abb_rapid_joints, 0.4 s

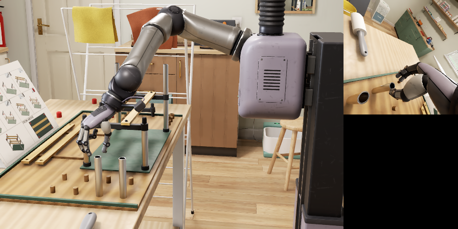R joints 112 4 60 95 -108 -42 71, 482 167 138, 0 0 -100, 82 57 0, 28, tips 12 19 105, 20 60 106, 5 59 105, -8 34 55. Torso joints 838. Base. Camera 114 1261 556, 15 -95 -27, -99 -15 0
MoveAbsJ [111.9,3.6,60.4,94.9,-108.1,-41.7,71.1], vmax, fine, tool0;
g_MoveTo 28.2;
Set_thumb [12.3,18.8,104.7];
Set_index [20.1,59.8,105.9];
Set_middle [5.5,59.4,105.4];
Set_ring [-8.3,34.0,55.4];
Set_torso [838.0];
Set_base [0.0,0.0,0.0];

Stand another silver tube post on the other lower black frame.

MoveAbsJ [110.2,3.3,58.7,95.1,-111.6,-40.7,73.8], vmax, fine, tool0;
g_MoveTo 28.6;
Set_thumb [12.4,18.0,104.7];
Set_index [20.3,60.6,106.1];
Set_middle [5.4,60.3,105.4];
Set_ring [-8.2,34.1,54.9];
Set_base [0.1,-0.1,0.0];
